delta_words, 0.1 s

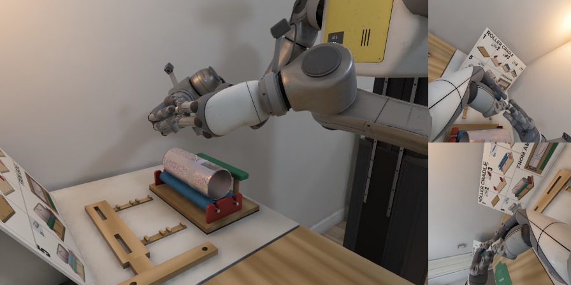R -74 95 549, 43 -23 -87, -67 56 -48, 3, tips 17 39 134, 26 59 135, 7 59 135, -11 46 60. L -44 84 498, -54 20 82, 75 -32 58, 1, tips 17 -41 133, 26 -58 135, 7 -59 136, -11 -47 60. Base. Camera 351, 0 28 96, 100 -1 0

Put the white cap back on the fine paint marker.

R right 1 up 1 near 2 tipaway 0 close 3t495514495i499497499m499493497r500500500 L left 2 away 3 tipaway 0 close 1t501486495i498507497m499509496r500500500 B500500500
